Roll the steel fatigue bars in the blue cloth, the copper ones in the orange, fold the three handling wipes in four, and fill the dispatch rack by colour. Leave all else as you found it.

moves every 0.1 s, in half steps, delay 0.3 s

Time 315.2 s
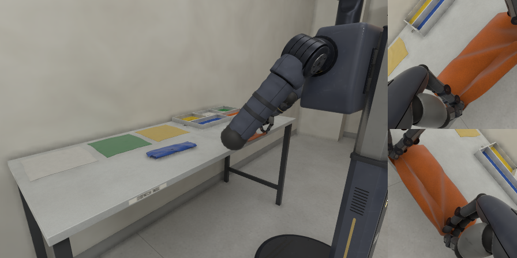C516 R601591547500600500409500542000t515542623i523554625m505553624r490542556l478542551e686504573 L566591519500600500548500412000t515460625i524455624m508450626r490458556l478459551e535559430

hold
hold
hold
hold
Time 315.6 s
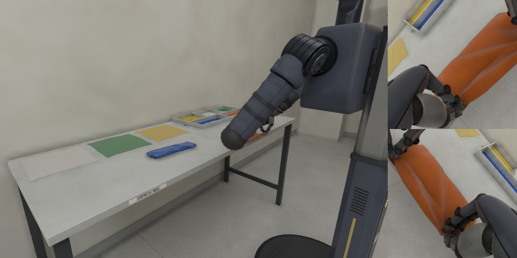C516 R601591547500600500409500542000t515542623i523554625m505553624r490542556l478542551e686504573 L566591519500600500548500412000t515460625i524455624m508450626r490458556l478459551e535559430

hold
hold
hold
hold
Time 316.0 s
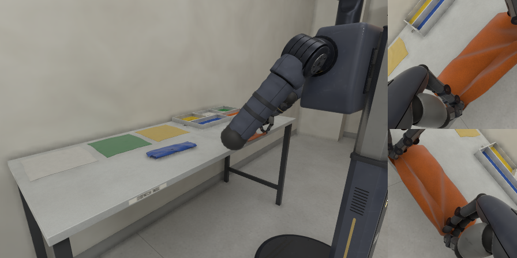C516 R601591547500600500409500542000t515542623i523554625m505553624r490542556l478542551e686504573 L566591519500600500548500412000t515460625i524455624m508450626r490458556l478459551e535559430

hold
hold
hold
hold
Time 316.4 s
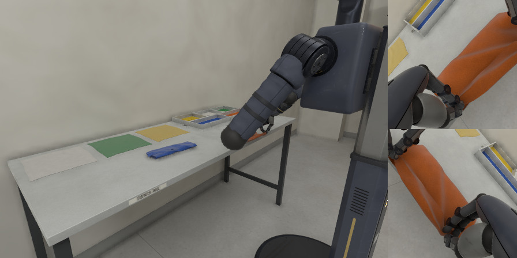C516 R601591547500600500409500542000t515542623i523554625m505553624r490542556l478542551e686504573 L566591519500600500548500412000t515460625i524455624m508450626r490458556l478459551e535559430

hold
hold
hold
hold
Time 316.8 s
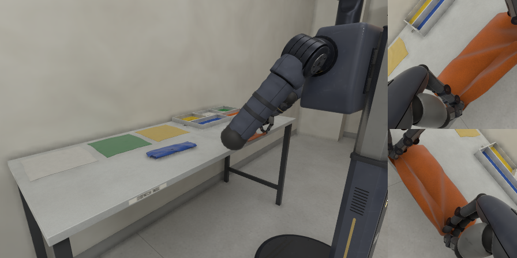C516 R601591547500600500409500542000t515542623i523554625m505553624r490542556l478542551e686504573 L566591519500600500548500412000t515460625i524455624m508450626r490458556l478459551e535559430

hold
hold
hold
hold
